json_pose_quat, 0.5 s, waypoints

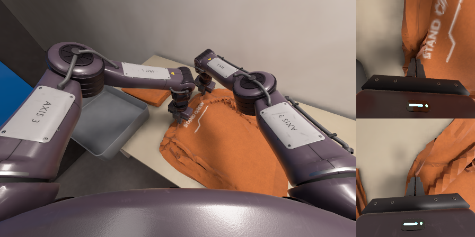R 720 -166 38, 29 -13 -95, -56 -83 -6, 2. L 502 -12 38, 2 3 -100, -51 -86 -3, 2. Base. Head 0 55. Camera 122 -6 607, 57 0 -82, 0 -100 0
{"right": {"position": [0.720, -0.166, 0.038], "rotation": [0.017, 0.942, -0.295, 0.162], "gripper": 0.002}, "left": {"position": [0.502, -0.012, 0.038], "rotation": [0.015, -0.964, 0.266, -0.005], "gripper": 0.002}, "base": [0.000, 0.000, 0.000], "head": [-0.001, 0.961]}

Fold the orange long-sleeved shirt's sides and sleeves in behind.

{"right": {"position": [0.725, -0.140, 0.107], "rotation": [-0.015, 0.960, -0.196, 0.198], "gripper": 0.000}, "left": {"position": [0.505, 0.007, 0.108], "rotation": [0.056, -0.937, 0.344, -0.010], "gripper": 0.001}}
